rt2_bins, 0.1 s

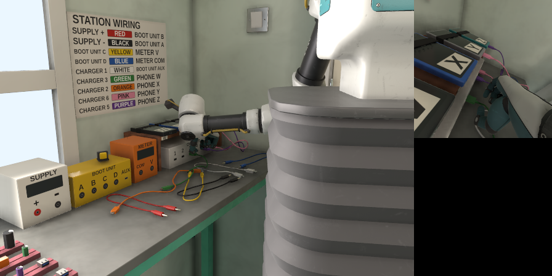R 367 -557 41, 20 -22 -95, -46 -88 10, 11, tips 18 28 107, 18 65 108, 6 44 72, -10 40 63, -22 39 57. Base. Camera 169 580 361, 14 -96 -23, -99 -15 0

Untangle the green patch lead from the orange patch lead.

0 126 138 135 128 128 146 232 128 128 128 128 128 128 128 128 128 128 128 128 128 128 129 128 128 128
